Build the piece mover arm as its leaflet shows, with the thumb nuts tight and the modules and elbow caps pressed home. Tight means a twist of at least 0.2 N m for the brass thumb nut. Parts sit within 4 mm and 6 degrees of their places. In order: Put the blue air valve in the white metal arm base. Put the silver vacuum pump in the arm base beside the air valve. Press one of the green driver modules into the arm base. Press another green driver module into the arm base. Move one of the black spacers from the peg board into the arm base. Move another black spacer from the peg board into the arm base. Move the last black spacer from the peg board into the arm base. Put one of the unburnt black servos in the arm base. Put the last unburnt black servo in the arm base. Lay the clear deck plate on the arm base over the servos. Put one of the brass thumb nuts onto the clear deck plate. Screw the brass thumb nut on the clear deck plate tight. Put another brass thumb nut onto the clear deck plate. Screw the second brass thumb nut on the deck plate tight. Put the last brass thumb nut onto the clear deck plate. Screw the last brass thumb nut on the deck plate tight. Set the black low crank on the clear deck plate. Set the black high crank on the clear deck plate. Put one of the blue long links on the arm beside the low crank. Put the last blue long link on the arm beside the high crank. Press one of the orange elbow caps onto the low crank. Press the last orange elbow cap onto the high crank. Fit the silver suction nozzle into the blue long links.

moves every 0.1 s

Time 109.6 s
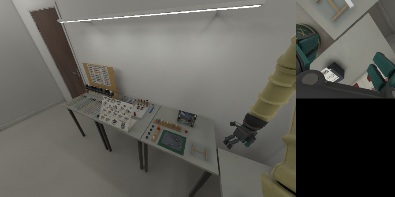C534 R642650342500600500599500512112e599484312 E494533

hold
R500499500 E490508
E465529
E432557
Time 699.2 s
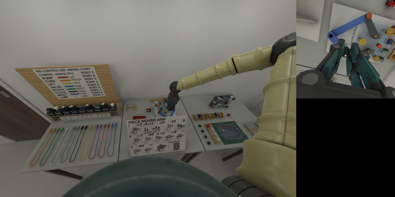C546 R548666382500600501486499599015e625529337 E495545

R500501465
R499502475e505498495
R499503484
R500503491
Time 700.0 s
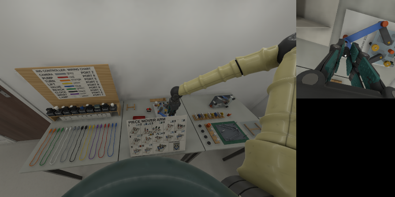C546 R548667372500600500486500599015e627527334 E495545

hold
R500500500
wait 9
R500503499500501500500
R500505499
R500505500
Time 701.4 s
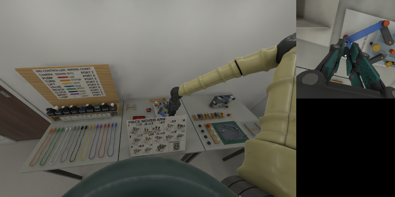C546 R548669372500600500487500599015e627528335 E495545

R500505500
R499505499
R499505499
R499505500
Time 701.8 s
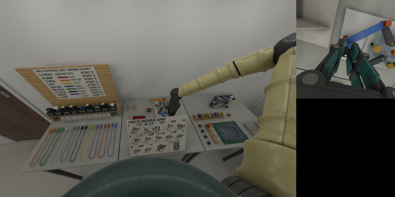C546 R548671372500600500486500599015e626529336 E495545

R499505500
R500505499
R500505499
R500504500e502505501
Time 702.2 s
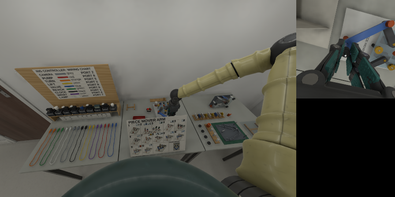C546 R548673372500600500486500599015e625530337 E495545

R500503500
R500502500
R499502500
R499503499
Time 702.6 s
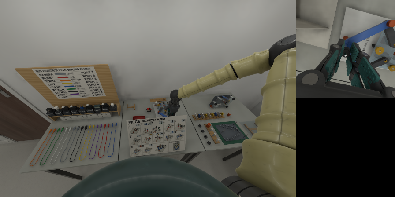C546 R548675372500600500486500599015e626532338 E495545

R499503499
R499503500
R499503500
R499503500
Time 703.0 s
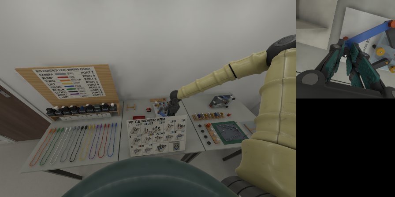C546 R548677372500600500486500599015e625532338 E495545

R499503500
R500502500
R500502500
R500503500
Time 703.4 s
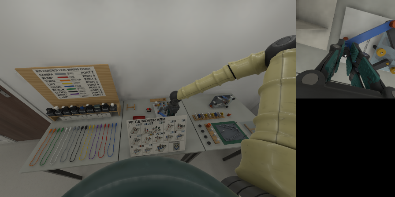C546 R548678372500600500486500599015e625533339 E495545

R500504500
R500505500
R500505499
R500505499
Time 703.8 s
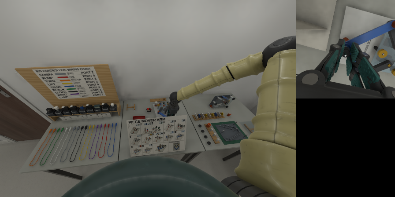C546 R548680372500600500486500599015e624534340 E495545

R500505500
R500505500
R499505500
R499504500e501505501
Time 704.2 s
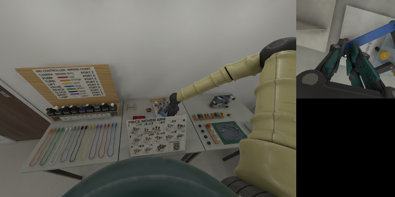C546 R548682372500600500486500599015e623535341 E495545

R499502500
R500502500
R500503500
R499500500
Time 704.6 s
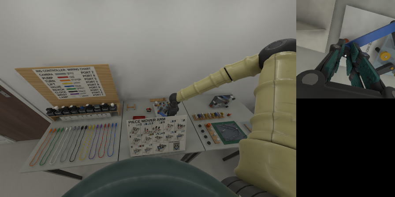C546 R548683372500600500486500599015e623536341 E495545

hold
hold
hold
hold
hold
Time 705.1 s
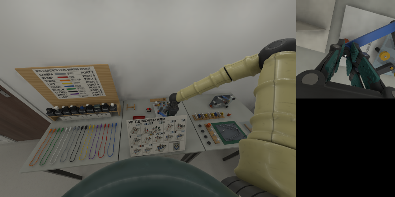C546 R548683372500600500486500599015e623536341 E495545

R500500499500500500516
hold
hold
hold
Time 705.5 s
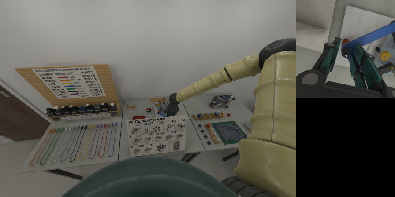C546 R548683372500600500486500599032e623536341 E495545

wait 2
R500498500
R500490500
R500480500500500500503
R500467503e510482486
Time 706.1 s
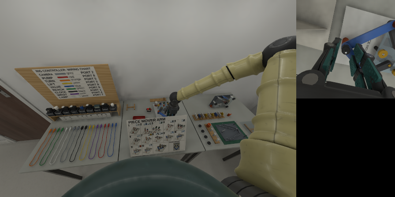C546 R548678372500600500487500599034e624533339 E495545

R500458508500500500523
R501458519e509482485
R501463529500500500527
R502466535
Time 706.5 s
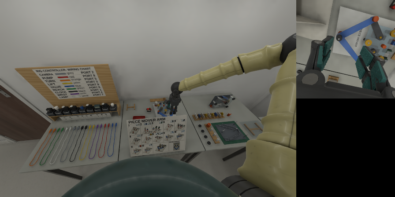C546 R549661380500600500487499599075e628525333 E495545

R503465536500499500527e501493495
R503466536
R503467535500500500517
R502471532e496496501
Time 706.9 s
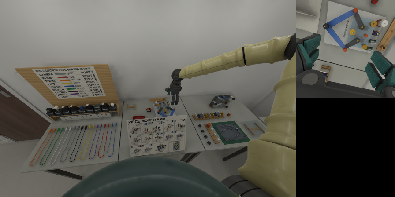C546 R550646396499600500486500599112e628522331 E495545

R501476527
R501482520
R500487513
R500493506
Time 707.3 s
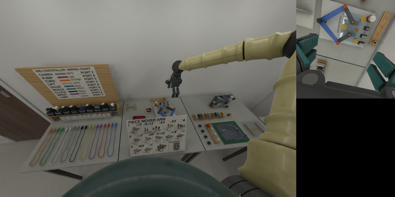C546 R551637405499600500486500599112e626521332 E495545

hold
hold
hold
hold
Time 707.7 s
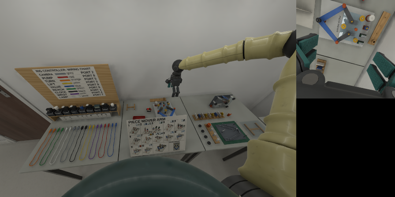C546 R551637405499600500486500599112e626521332 E495545

hold
hold
hold
hold
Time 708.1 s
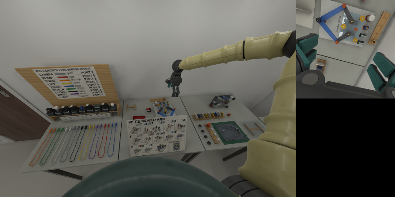C546 R551637405500600500486500599112e626520332 E495545

done
